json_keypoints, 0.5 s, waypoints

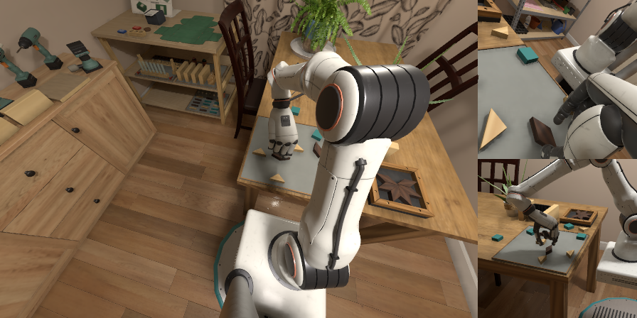R 462 105 67, 0 0 -100, -92 -39 0, 23, tips 22 36 177, 22 99 178, 9 61 105, -14 57 94, -31 55 84. Base. Camera 7 176 668, 50 14 -85, 27 -96 0
{"arm": {"points": [462.5, 105.5, 187.2, 482.1, 113.6, 67.2, 442.7, 96.8, 67.2], "thumb": [21.5, 35.9, 176.6], "index": [21.8, 98.6, 177.7], "middle": [8.9, 61.3, 105.2], "ring": [-13.6, 57.0, 93.5], "little": [-30.5, 55.2, 84.4]}, "base": [0.0, 0.0, 0.000]}

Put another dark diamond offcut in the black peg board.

{"arm": {"points": [458.2, 94.5, 157.9, 477.8, 102.6, 37.9, 438.5, 85.9, 37.9], "thumb": [21.3, 35.7, 176.6], "index": [21.6, 98.0, 177.6], "middle": [8.8, 61.2, 104.8], "ring": [-13.7, 57.1, 93.7], "little": [-30.4, 55.1, 84.5]}}
